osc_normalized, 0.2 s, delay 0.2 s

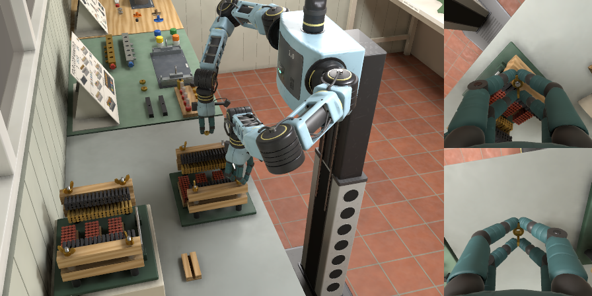R 319 -283 79, 0 0 -100, 13 99 0, 0, tips 19 -6 130, 19 8 131, -19 7 131, -19 -7 131. L 300 112 152, -1 -1 -100, 71 70 -1, 0, tips 19 5 131, 19 -9 131, -19 -6 131, -19 8 130. Base. Camera 622 1228 1115, -19 -79 -59, -97 24 -1

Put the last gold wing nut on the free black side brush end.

[0.010, 0.290, 0.190, 0.003, -0.003, 0.454, 0.99, 0.000, 0.000, 0.000, 0.000, 0.000, 0.000, 0.000, 0.000, 0.000, 0.000, 0.000, 0.000, -0.004, -0.002, 0.054, 0.004, 0.004, 0.028, 0.49, 0.001, 0.098, -0.005, 0.000, -0.101, -0.004, 0.000, -0.101, -0.003, 0.000, 0.105, 0.002, 0.000, 0.000, 0.000]
